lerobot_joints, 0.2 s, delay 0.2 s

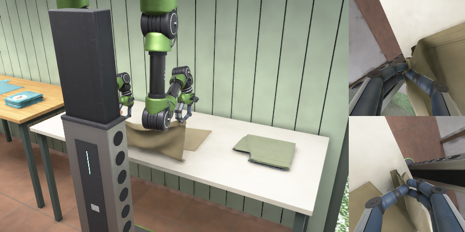R joints -9 -17 130 -15 -105 -159, 282 -206 220, -47 0 -88, -83 34 44, 0, tips 0 -6 142, 12 8 144, -12 7 144. L joints 2 -12 111 18 -98 158, 295 198 140, -59 0 -81, 72 -47 -52, 0, tips 0 5 141, 12 -8 144, -12 -9 145. Torso joints 775. Base. Camera -990 -864 856, 81 44 -39, 48 -88 -2
{"right_j1.pos": -9.0, "right_j2.pos": -17.0, "right_j3.pos": 130.2, "right_j4.pos": -14.8, "right_j5.pos": -104.7, "right_j6.pos": -159.1, "right_grip.pos": 0, "right_thumb_x.pos": 0.0, "right_thumb_y.pos": -5.9, "right_thumb_z.pos": 141.5, "right_index_x.pos": 11.5, "right_index_y.pos": 7.7, "right_index_z.pos": 144.2, "right_middle_x.pos": -11.5, "right_middle_y.pos": 7.0, "right_middle_z.pos": 144.3, "left_j1.pos": 2.1, "left_j2.pos": -12.3, "left_j3.pos": 110.8, "left_j4.pos": 17.8, "left_j5.pos": -98.3, "left_j6.pos": 158.4, "left_grip.pos": 0, "left_thumb_x.pos": 0.0, "left_thumb_y.pos": 5.4, "left_thumb_z.pos": 141.1, "left_index_x.pos": 11.5, "left_index_y.pos": -8.1, "left_index_z.pos": 144.1, "left_middle_x.pos": -11.5, "left_middle_y.pos": -8.6, "left_middle_z.pos": 144.8, "t1.pos": 774.6, "forward.pos": 0.0, "left.pos": 0.0, "turn_left.pos": 0.0}

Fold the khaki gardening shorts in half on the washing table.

{"right_j1.pos": -9.3, "right_j2.pos": -18.0, "right_j3.pos": 131.4, "right_j4.pos": -14.9, "right_j5.pos": -104.5, "right_j6.pos": -158.8, "right_grip.pos": 0, "right_thumb_x.pos": 0.0, "right_thumb_y.pos": 9.9, "right_thumb_z.pos": 133.1, "right_index_x.pos": 11.5, "right_index_y.pos": -7.1, "right_index_z.pos": 137.2, "right_middle_x.pos": -11.5, "right_middle_y.pos": -6.8, "right_middle_z.pos": 137.7, "left_j1.pos": 2.2, "left_j2.pos": -13.1, "left_j3.pos": 111.8, "left_j4.pos": 17.8, "left_j5.pos": -98.4, "left_j6.pos": 158.4, "left_grip.pos": 0, "left_thumb_x.pos": 0.0, "left_thumb_y.pos": -10.3, "left_thumb_z.pos": 132.8, "left_index_x.pos": 11.5, "left_index_y.pos": 6.0, "left_index_z.pos": 137.6, "left_middle_x.pos": -11.5, "left_middle_y.pos": 6.5, "left_middle_z.pos": 137.6, "t1.pos": 774.6, "forward.pos": 80.1, "left.pos": 0.1, "turn_left.pos": 0.3}
